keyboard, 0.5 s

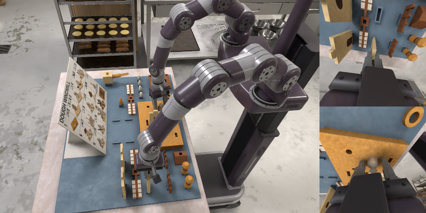R 48 957 861, 12 96 -23, 88 0 47, 50. L -4 870 427, 0 100 -1, 99 1 13, 10. Base. Camera 1914, 3 74 67, 100 -5 0

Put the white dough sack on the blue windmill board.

R> d1 x29 L> a1 z60
